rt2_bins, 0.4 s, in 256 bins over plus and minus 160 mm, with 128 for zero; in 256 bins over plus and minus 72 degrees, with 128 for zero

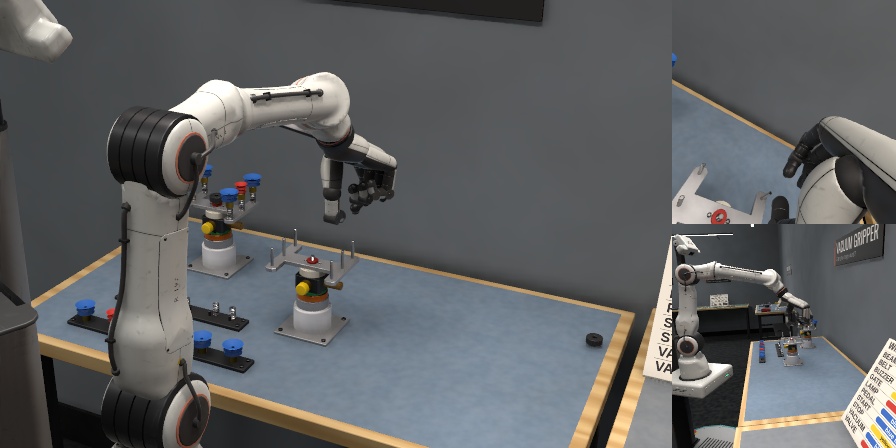R 601 225 224, 0 0 -100, 97 26 0, 15, tips 24 41 155, 25 93 157, 9 61 105, -14 57 94, -30 55 84. Camera -455 -955 917, 60 69 -41, 76 -65 1

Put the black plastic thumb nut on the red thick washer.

0 128 128 128 128 128 128 159 128 104 144 128 155 144 126 141 163 128 128 128 128 128 128
